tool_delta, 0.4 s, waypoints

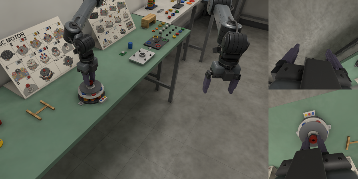R -204 691 863, 0 100 0, -56 0 -83, 29. L 354 570 674, 0 100 0, -100 0 0, 94. Base. Camera 788, 2 65 76, 100 -3 0

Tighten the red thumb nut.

R500500500500500592494 L500500500 B500500500
